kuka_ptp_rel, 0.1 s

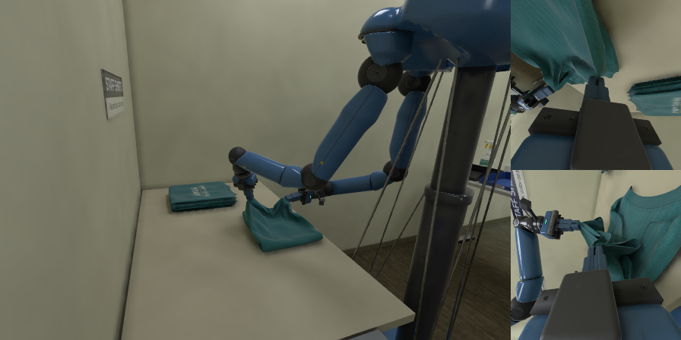R joints -9 -4 74 95 -52 -42, 480 23 101, 48 87 -14, 27 -30 -91, 2. L joints 10 20 82 26 -101 104, 565 205 138, 6 -42 -91, 95 30 -7, 4. Torso joints 756. Base. Camera -173 1025 571, 63 -73 -27, -75 -66 3

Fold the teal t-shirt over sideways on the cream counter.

R: PTP_REL {A1 1.42, A2 0.60, A3 -1.93, A4 0.71, A5 -1.62, A6 -0.27}
R: GRIP(0.0)
L: PTP_REL {A1 -0.52, A2 -0.02, A3 -0.18, A4 -0.04, A5 0.11, A6 0.91}
L: GRIP(0.0)
